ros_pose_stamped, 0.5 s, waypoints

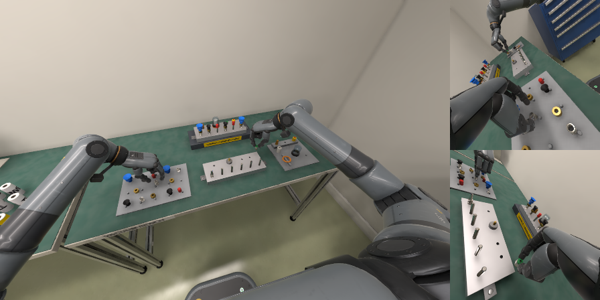R 573 -275 81, 2 2 -100, 73 68 3, 0, tips 16 35 123, 24 57 125, 6 44 66, -13 42 58. L 519 166 47, 0 -4 -100, -15 99 -4, 17, tips 17 -23 124, 26 -70 125, 6 -44 75, -13 -40 67. Base. Head -14 45. Camera 129 -19 532, 69 -17 -71, -24 -97 0
right_pose: {position: {x: 0.5726, y: -0.2749, z: 0.0806}, orientation: {x: 0.397, y: 0.918, z: 0.015, w: 0.005}}
right_gripper: {position: 0.0000}
right_thumb: {thumb_x: 0.0161, thumb_y: 0.0350, thumb_z: 0.1231}
right_index: {index_x: 0.0244, index_y: 0.0568, index_z: 0.1249}
right_middle: {middle_x: 0.0056, middle_y: 0.0438, middle_z: 0.0656}
right_ring: {ring_x: -0.0134, ring_y: 0.0417, ring_z: 0.0580}
left_pose: {position: {x: 0.5193, y: 0.1658, z: 0.0469}, orientation: {x: 0.075, y: -0.997, z: 0.020, w: 0.003}}
left_gripper: {position: 0.0171}
left_thumb: {thumb_x: 0.0165, thumb_y: -0.0231, thumb_z: 0.1237}
left_index: {index_x: 0.0256, index_y: -0.0695, index_z: 0.1254}
left_middle: {middle_x: 0.0056, middle_y: -0.0439, middle_z: 0.0748}
left_ring: {ring_x: -0.0131, ring_y: -0.0404, ring_z: 0.0667}
base: {forward: 0.0000, left: 0.0000, turn_left: 0.000}
head: {pan: -0.239, tilt: 0.784}

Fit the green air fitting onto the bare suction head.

right_pose: {position: {x: 0.5551, y: -0.2102, z: 0.0591}, orientation: {x: 0.397, y: 0.918, z: 0.020, w: 0.004}}
right_thumb: {thumb_x: 0.0182, thumb_y: 0.0396, thumb_z: 0.1220}
right_index: {index_x: 0.0244, index_y: 0.0518, index_z: 0.1229}
right_middle: {middle_x: 0.0056, middle_y: 0.0448, middle_z: 0.0642}
right_ring: {ring_x: -0.0134, ring_y: 0.0425, ring_z: 0.0566}
left_pose: {position: {x: 0.5192, y: 0.1656, z: 0.0470}, orientation: {x: 0.075, y: -0.997, z: 0.020, w: 0.003}}
left_thumb: {thumb_x: 0.0166, thumb_y: -0.0233, thumb_z: 0.1237}
left_index: {index_x: 0.0256, index_y: -0.0696, index_z: 0.1254}
left_middle: {middle_x: 0.0056, middle_y: -0.0440, middle_z: 0.0744}
left_ring: {ring_x: -0.0132, ring_y: -0.0405, ring_z: 0.0661}
base: {forward: -0.0001, left: 0.0000, turn_left: 0.000}
